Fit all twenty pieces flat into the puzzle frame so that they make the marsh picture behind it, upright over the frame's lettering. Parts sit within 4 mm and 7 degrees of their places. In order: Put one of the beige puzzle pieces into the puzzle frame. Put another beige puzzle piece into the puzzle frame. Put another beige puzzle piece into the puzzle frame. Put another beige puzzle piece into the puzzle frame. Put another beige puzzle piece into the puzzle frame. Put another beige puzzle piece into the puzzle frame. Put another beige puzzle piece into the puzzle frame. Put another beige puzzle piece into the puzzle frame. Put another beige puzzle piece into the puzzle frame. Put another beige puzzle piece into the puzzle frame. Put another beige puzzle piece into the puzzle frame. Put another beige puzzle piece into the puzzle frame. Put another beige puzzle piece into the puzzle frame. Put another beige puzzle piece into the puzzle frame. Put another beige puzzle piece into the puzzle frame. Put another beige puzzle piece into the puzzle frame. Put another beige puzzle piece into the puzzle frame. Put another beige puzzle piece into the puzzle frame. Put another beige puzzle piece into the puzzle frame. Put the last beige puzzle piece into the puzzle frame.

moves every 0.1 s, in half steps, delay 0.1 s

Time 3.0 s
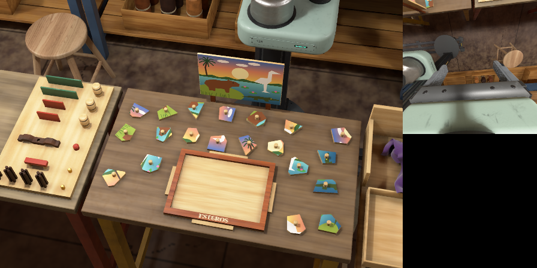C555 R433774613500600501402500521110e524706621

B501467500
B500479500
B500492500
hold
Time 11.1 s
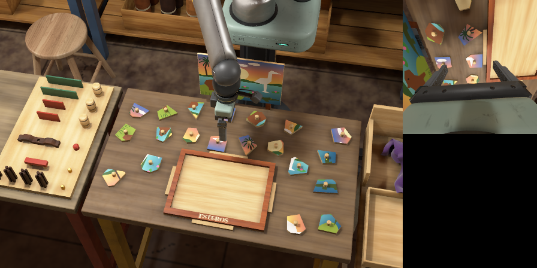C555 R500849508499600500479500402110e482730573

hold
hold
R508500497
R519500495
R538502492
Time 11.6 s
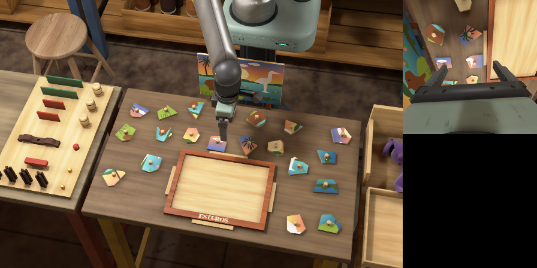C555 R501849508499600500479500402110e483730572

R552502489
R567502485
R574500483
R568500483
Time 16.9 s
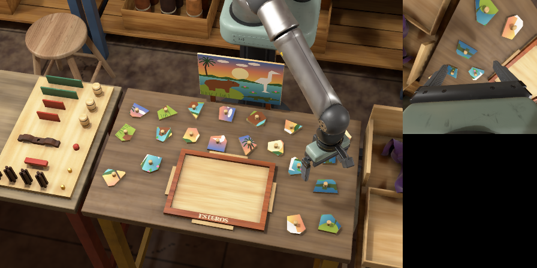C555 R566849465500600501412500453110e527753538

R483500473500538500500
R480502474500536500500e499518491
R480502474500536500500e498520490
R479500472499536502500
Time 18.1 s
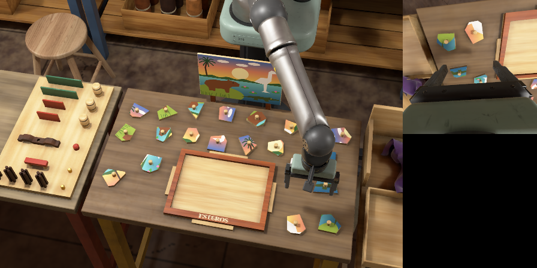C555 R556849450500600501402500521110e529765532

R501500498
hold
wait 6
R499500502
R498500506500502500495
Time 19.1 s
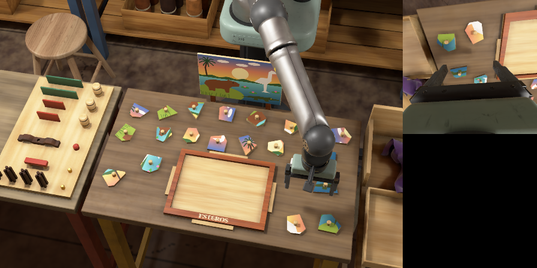C555 R556849450500600500402500521110e529765532

R489504515
R482508527502500501491
R471512542
R462514554500500500489
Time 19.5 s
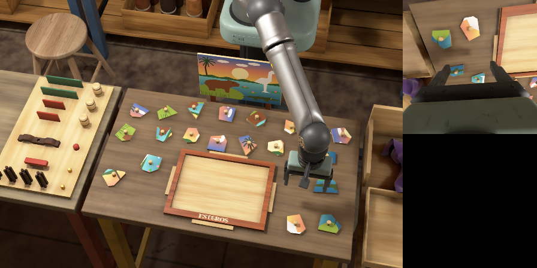C555 R554851454500600501402500522096e527761534

R455514561
R451514564500500500488
R449514565
R448514567500500500489
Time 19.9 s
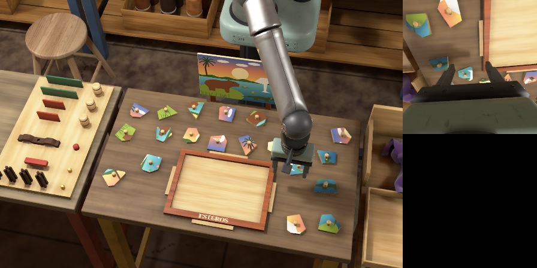C555 R543854467500600500402500522073e519750540

R453514567e463464532
R455514566502500501489
R455514566
R455514566500500500489
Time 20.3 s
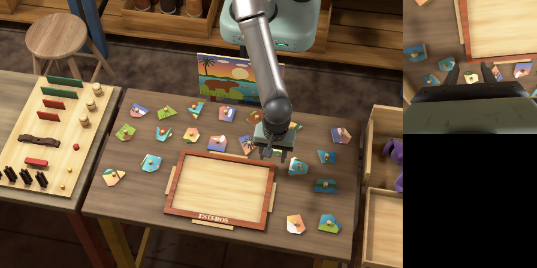C555 R533857482500600500402500522051e512741548

R454516568
R455518566501500498493
R462518556
R468518545502500501497
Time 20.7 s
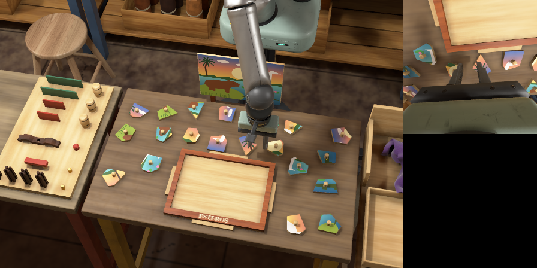C555 R524860495500600500402500522033e507735554

R481520531
R490520518
R494514508
R497508503
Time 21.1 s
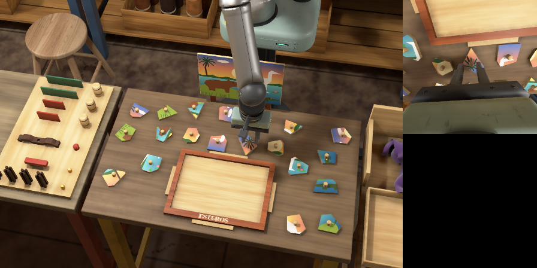C555 R519865502500600501402500522030e505734556

hold
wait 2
R499500502
R499502502
R499510502
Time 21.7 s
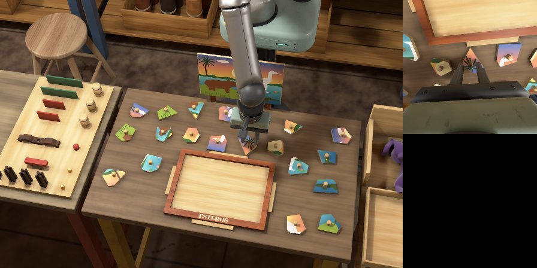C555 R518866502500600501402500522030e504734555

R499518502
R497520501
R497518501
R499514502
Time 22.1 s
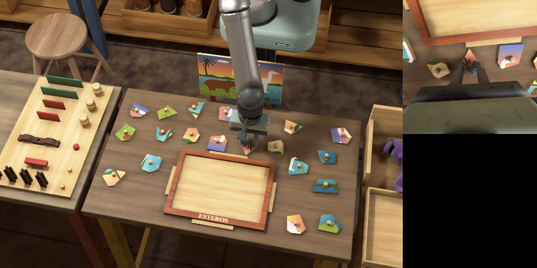C555 R518869503500600501402500522030e504736554

R501510503
hold
R500504500
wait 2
R500504500500500500496
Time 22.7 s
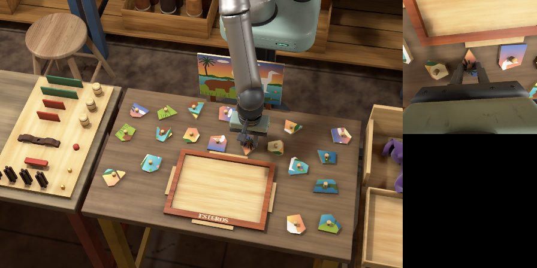C555 R518871503500600501402500522030e504737553

hold
R500504500500500500496
hold
R500504500500500500496
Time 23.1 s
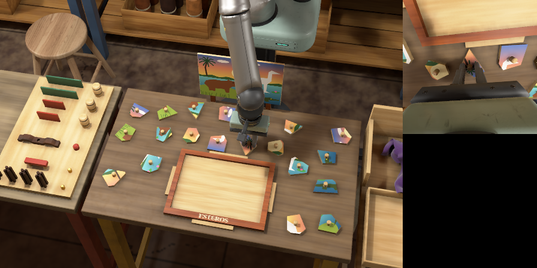C555 R518871503500600501402500521022e504737553

hold
R500504500500500500496
hold
R499504502500500500496
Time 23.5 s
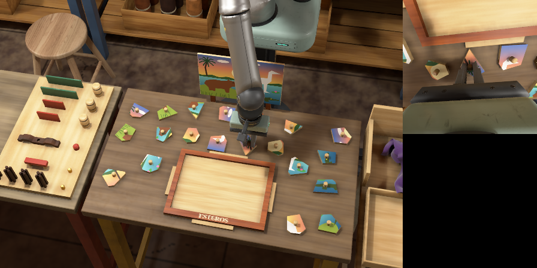C555 R518871503500600501402500521014e504737553

hold
R499504502500500500497
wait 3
R498500499
R498496499
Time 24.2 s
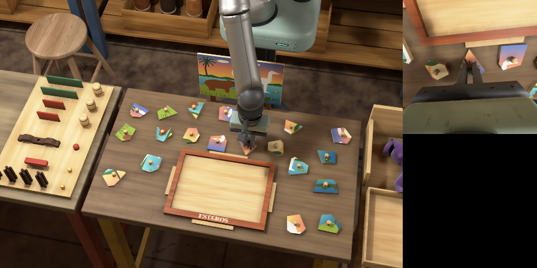C555 R518871503500600501402500521011e504737553

R498484499
R497470501
R494462500500502500500
R483462493500506500500
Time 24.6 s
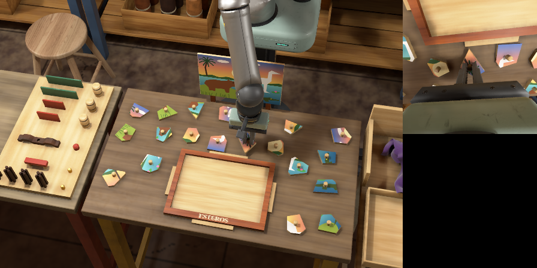C555 R517866503500600501402500522011e504735555

R461474484500514500500
R441486475500520500500
R425496467502522501500
R420500464500526500500e458524491
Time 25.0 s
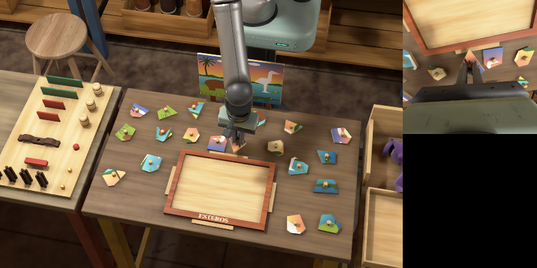C555 R508861499500600501406500533011e501733558

R417504465500526500500e457526493
R418502468500526500500
R421498467500526500500
R420494469500526500500
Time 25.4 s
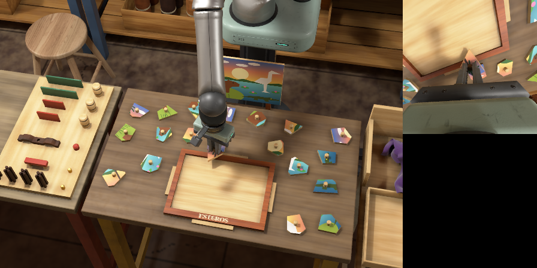C555 R490862490500600501414500551011e493739556

R425498471500524500500
R436506476500522500500
R459516483499514502500
R480522492499508502500
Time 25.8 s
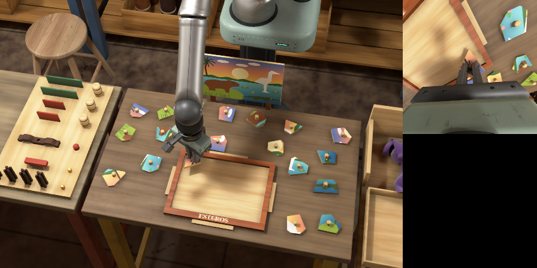C555 R475862484501600501424500565011e487745553

R493522497
R498516499
R499510502
hold
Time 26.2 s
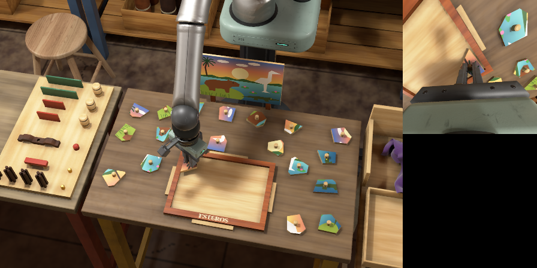C555 R473866483500600501425499567011e486748551

hold
hold
R502504501
R501506503498500499500
R499510502
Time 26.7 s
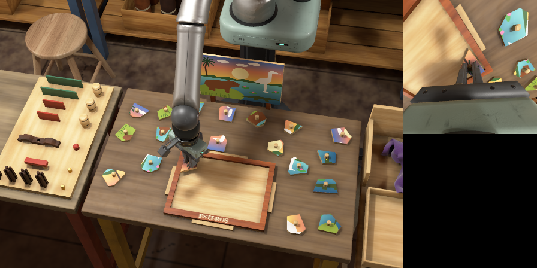C555 R473867484500600501425499567011e486749551

R500510500
R500510500
R499508502
R498506506
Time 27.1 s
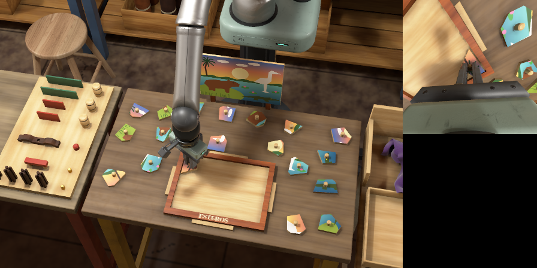C555 R473869484501600500425500567011e485749551

R498502506
R496502505
R496502505
hold
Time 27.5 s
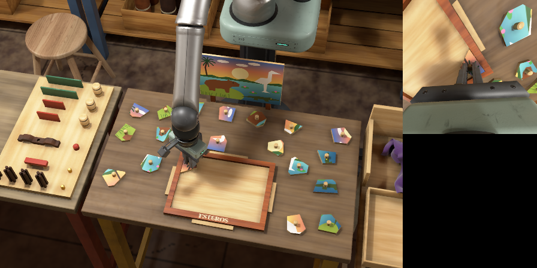C555 R473869485500600500425500567011e485749551

R498500504
hold
hold
R499502502
hold
R498502504
hold
R498500504
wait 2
R498500506500500500517
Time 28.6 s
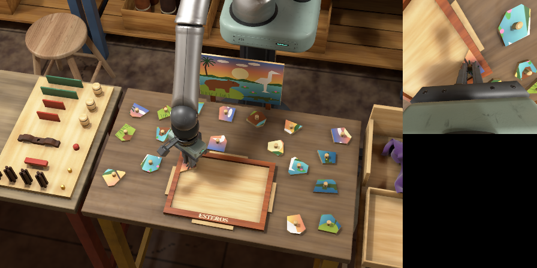C555 R473869485501600500426501567011e485749552

hold
R498500504
hold
hold
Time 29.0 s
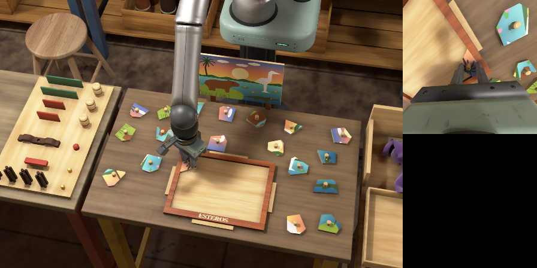C555 R472869486501600500426501567028e484749552

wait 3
R500498500
R500494500
R498484499
R496472500
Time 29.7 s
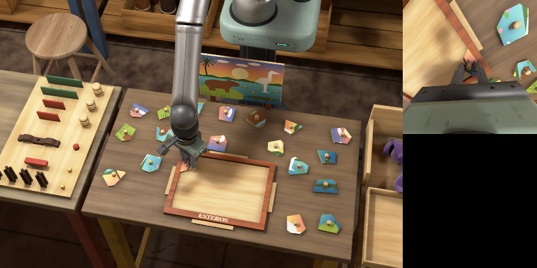C555 R472869486501600500426501567028e485748552

R486468507500504500500
R472468514500508500500
R447478528500514500500
R427490539500520500500
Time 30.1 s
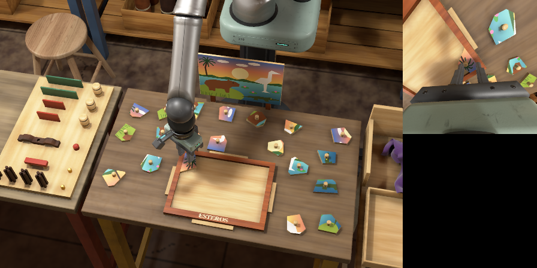C555 R469862487501600500428501569028e484745555

R419498549500524500500
R417500552500526500500e461500531
R415502553500526500500
R416504551500526500500
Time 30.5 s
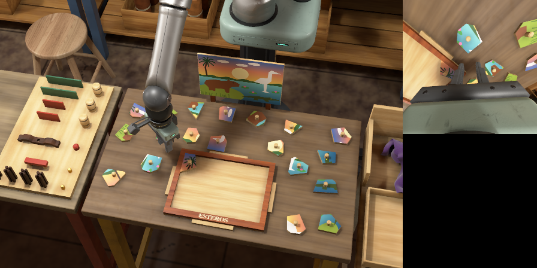C555 R452861497500600500441501580028e477743562

R416504550502526501500
R417502548503524499500
R420502547500524500500
R428502543500522500500
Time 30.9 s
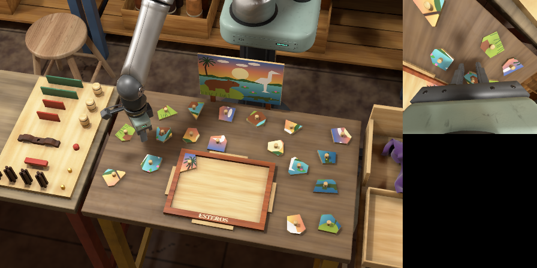C555 R433861507501600501457500590028e470745567

R449510533500516500500
R467520521500510500500
R485520509
R495514502
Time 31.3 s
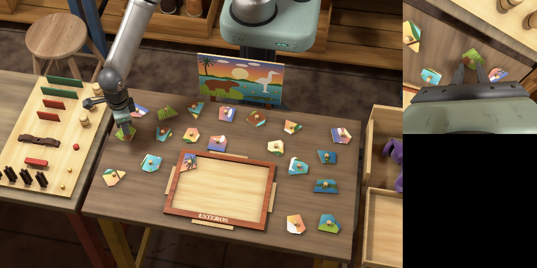C555 R422863514501600500469500595028e465748570

R499508502
R500504500
hold
hold
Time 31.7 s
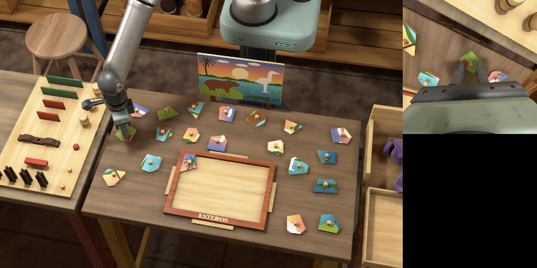C555 R420866515501600500469500595028e464749569

hold
R499502502
R501506503
R503514503
R503520503
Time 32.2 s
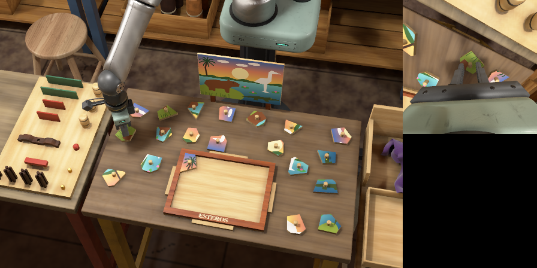C555 R421867515501600500469500595028e464749569

R501518503
R500514500
hold
R500504500
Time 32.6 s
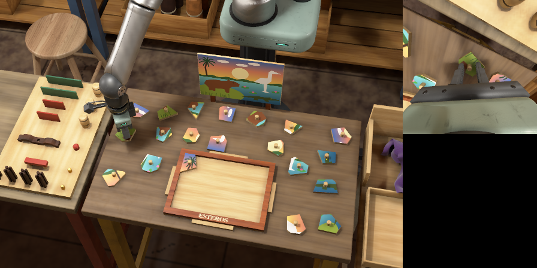C555 R421870515501600500469500595028e463751569

hold
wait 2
R502500501500500500496
hold
R501500498500500500496
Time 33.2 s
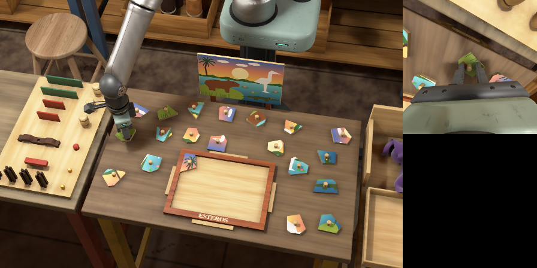C555 R421871516501600500469500595024e463751568

hold
R500500500500500500496
hold
R500500500500500500496
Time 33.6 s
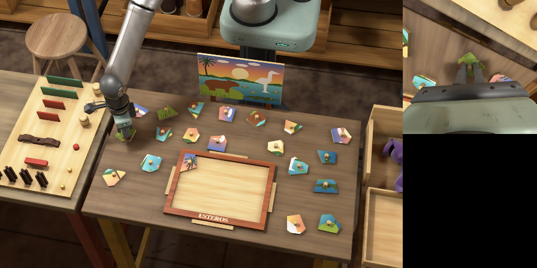C555 R421871515501600500469500595016e463751568

hold
R500500500500500500497
hold
hold
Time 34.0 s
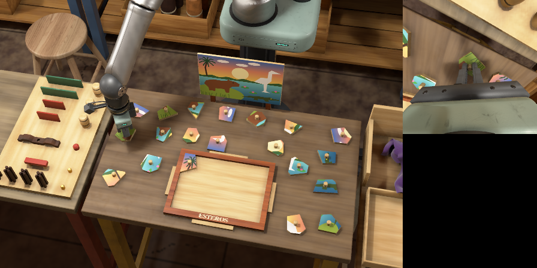C555 R421871515501600500469500595011e463751568

R500500500500500500497
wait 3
R500496500
R499484502
R501470503
R503460499
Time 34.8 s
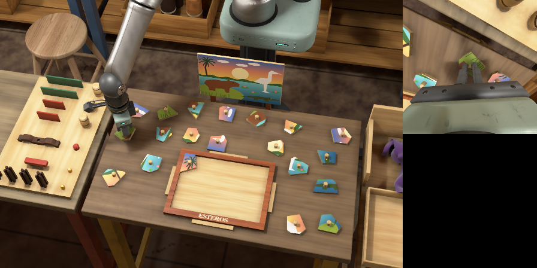C555 R421868516501600500469500595011e463750569

R505458493500496500500
R513468484500486500500
R521478476500478500500e504492502
R525488467500470500500
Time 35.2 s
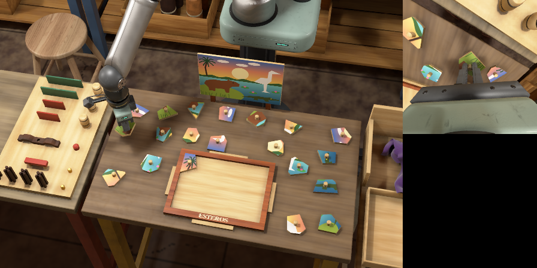C555 R422861514501600500465500594011e466746570

R525496461500466500500
R529500458500466500500
R529502458500464500500
R528504460500464500500
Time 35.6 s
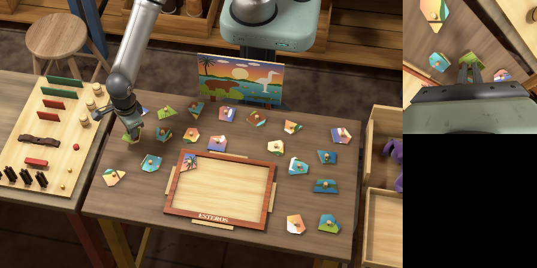C555 R429859505501600500441500580011e467747568

R530506460500464500500
R530502460500466500500
R526496463500466500500
R527496461500464500500
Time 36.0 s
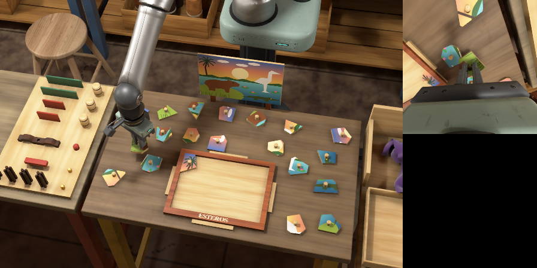C555 R436860497501600501421500562011e468750564

R529498462500464500500
R530498460500466500500
R530498460499466502500
R528498460499464502500
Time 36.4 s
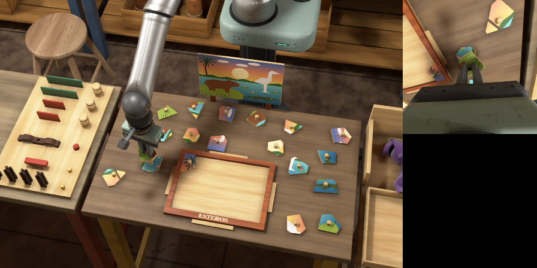C555 R442859489500600501408500538011e469752561

R527498461500464500500
R527498461500464500500
R530500460500464500500
R528500460500466500500
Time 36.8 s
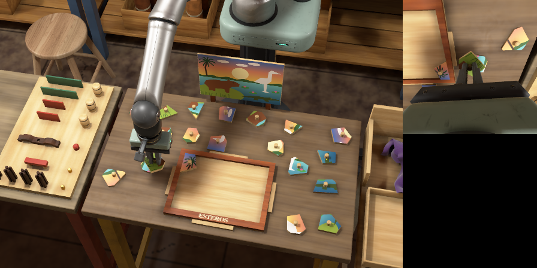C555 R448859481500600501401499511011e471756556

R529498458500466500500
R530502460500464500500
R530502460500464500500
R531502461500466500500
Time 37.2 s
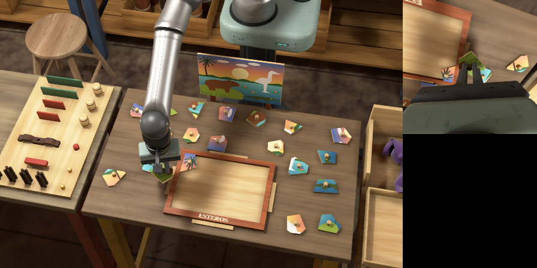C555 R455859472500600501401500484011e474761551

R530500460498466499500e508528480
R530500460500464500500e508532480
R527502461499464502500
R530502460500466500500
